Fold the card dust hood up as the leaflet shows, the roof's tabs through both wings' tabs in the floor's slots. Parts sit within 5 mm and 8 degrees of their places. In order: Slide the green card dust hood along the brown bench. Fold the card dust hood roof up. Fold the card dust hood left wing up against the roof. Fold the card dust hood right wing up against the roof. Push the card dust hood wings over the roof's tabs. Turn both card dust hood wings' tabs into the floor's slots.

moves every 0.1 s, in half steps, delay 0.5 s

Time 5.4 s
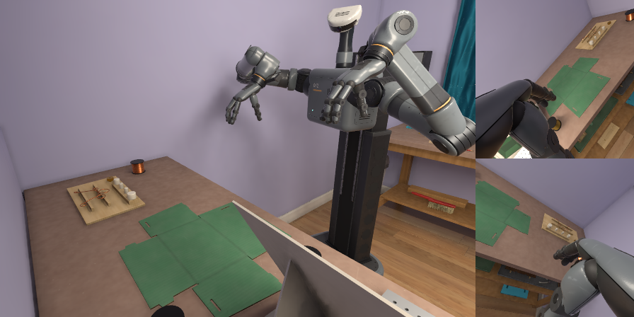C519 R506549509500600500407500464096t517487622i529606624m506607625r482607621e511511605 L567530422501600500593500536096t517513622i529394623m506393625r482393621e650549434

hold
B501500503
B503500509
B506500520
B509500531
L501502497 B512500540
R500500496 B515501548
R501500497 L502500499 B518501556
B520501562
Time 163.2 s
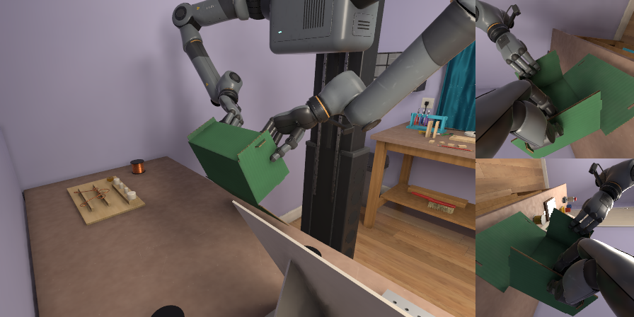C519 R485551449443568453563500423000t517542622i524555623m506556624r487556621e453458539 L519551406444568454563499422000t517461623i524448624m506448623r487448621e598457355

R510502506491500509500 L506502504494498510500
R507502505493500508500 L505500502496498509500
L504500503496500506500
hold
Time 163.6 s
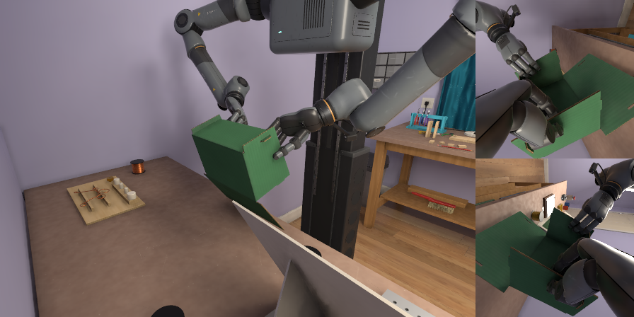C519 R487551450436557448563500422000t517542622i524555623m506555624r487556621e454463540 L521551407436557448563499422000t517461623i524448623m506448623r487448621e599462356

L500500500
hold
L500500500
R501504502 L500504500
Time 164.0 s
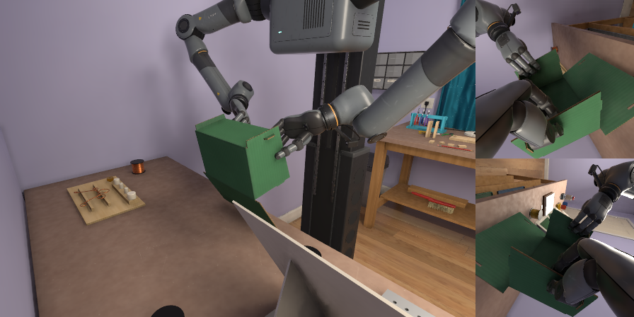C519 R488551451433549445563500423000t517542622i524555623m506556624r487556621e455467540 L522551408433550445563500422000t517461623i524448623m506448623r487448621e599465356

R502510499 L501510502
R500514500 L499514503
R500516500 L498516501t507468483i499514493m500508496
R500514500497500504500 L498514501499500503500
R502510499496502505500 L501510502498500505500
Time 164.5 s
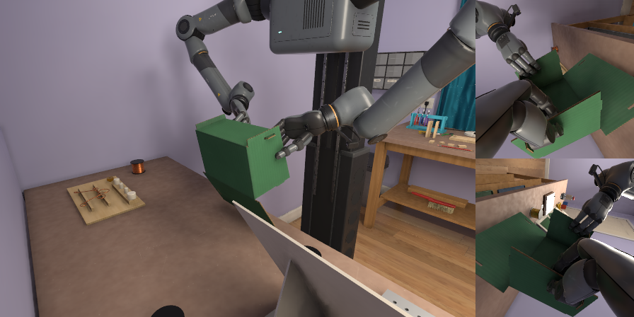C519 R488551451432548445563500423000t517542622i524555623m506555624r487556621e455468540 L522551408432549445562500422000t517461623i524448623m506448623r487448621e599465356

R500514500494502505500 L503512501495498507500
R499518498493500508500t507530483i499483491m500492496r500497499 L500518500493498508500
R496522497494500510500 L496524497494500510500
R496524497492500511500 L496526497492500511500
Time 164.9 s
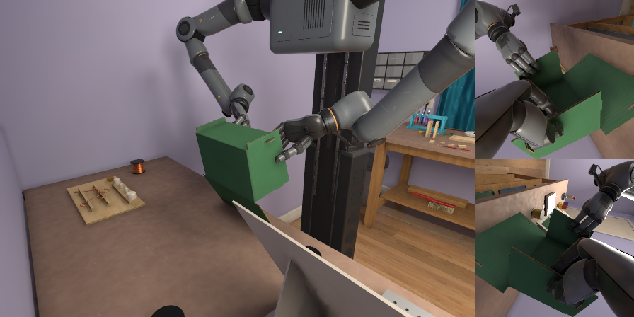C519 R488554452432548445563500423000t517542622i524555623m506555624r487556620e455469539 L522554408432549445562500422000t517461623i524448623m506448623r487448621e598468357

R498526496492500511500e506530481 L497528499492500511500e483534511
R499526498492500511500 L500528500492500511500
R499526498492500511500 L500528500492500511500
R499528498492500511500 L498526501492500511500
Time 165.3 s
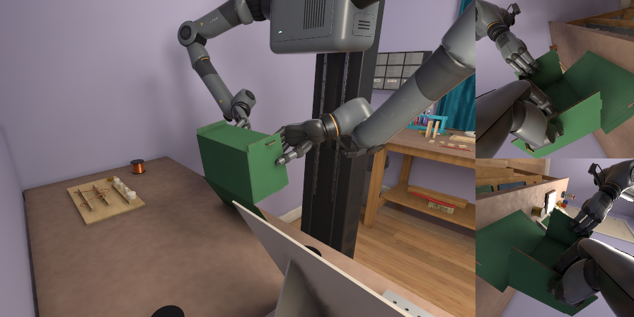C519 R489555452430542443563499422000t517542622i524555623m506555624r487556621e456473538 L523556408430543443563499422000t517461623i524448623m506448623r487448621e597471358

R499528498492500511500 L498526501492500511500
R498530496493500508500 L497526499494500510500
R498528496495500507500 L497526499496500509500
R499526498495500507500 L497524499495500507500
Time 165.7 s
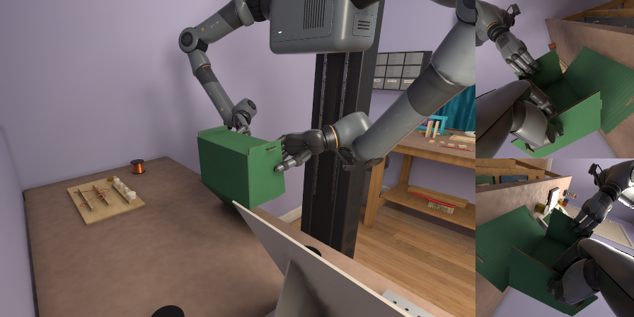C519 R488560451427533440563500422000t517542622i524555623m506556624r487556621e458479535 L522560408427534441563500422000t517461623i524448623m506448623r487448621e594478360

R499524498496500505500 L498522501496500506500
R497522499497500504500 L499520503498500505500
R497518499497500504500 L498516501497500504500
R497516499 L498514501499500503500
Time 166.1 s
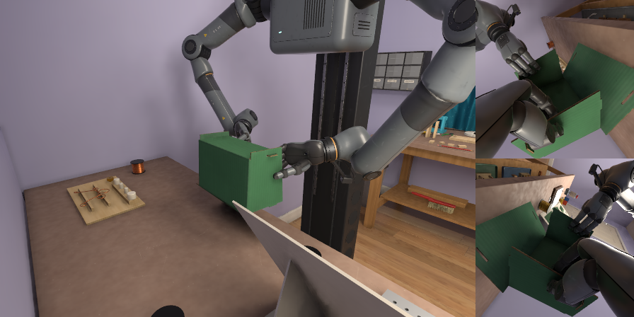C519 R488565451425523439563500422000t517542622i524555623m506555624r487556621e460486533 L521565408424524439563500422000t517461623i524448623m506448623r487448621e592484363

R498510501500500500500
hold
hold
R501508502500500500500 L501508502500500500500
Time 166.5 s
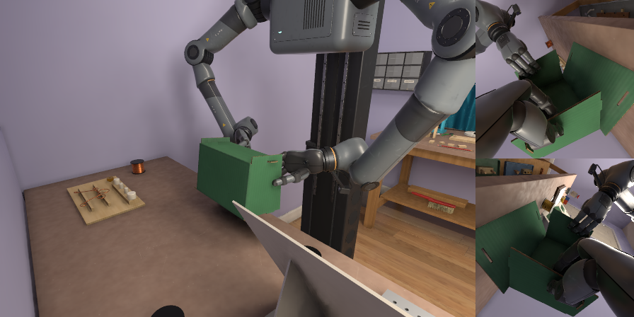C519 R487569450424518438563500422000t517542622i524555623m506555624r487556621e463490531 L521569407423519439563500422000t517462623i524448623m506448623r487448621e591489366

R501514502498500501500 L498514501499500503500
R500520500497500504500 L498518501497500504500
R500522500497500504500 L498520501498500505500
R500524500497500504500 L499524503498500505500
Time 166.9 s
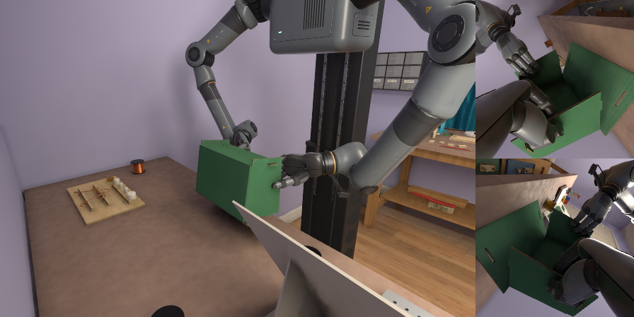C519 R487570450424516437563500423000t517542622i524555623m506556624r487556621e464491530 L521571407423517438563500422000t517462623i524448623m506448623r487448621e591490367

R500526500497500504500 L499526503496500506500
R499526498496502505500 L497526504496500506500
R500526500497500504500 L496524502497500504500i499513494
R500524500497500504500 L498522501499500503500
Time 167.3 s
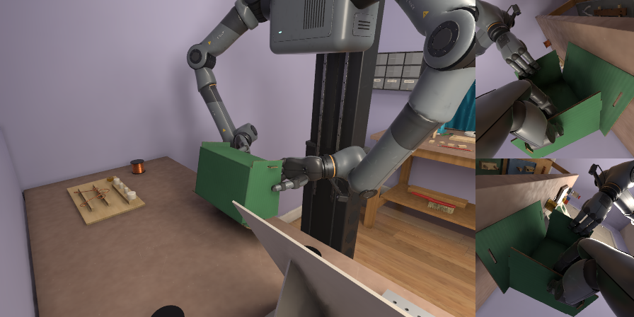C519 R486573450423512437563500423000t517542622i524555623m506555624r487556621e465493530 L520573407423514438563499422000t517462623i524448623m506448623r487448621e590492368

R500522500497500504500 L497518499498500505500
R500520500 L497518499
R500516500498500501500 L497516499499500503500
R499514498 L498512501499500503500
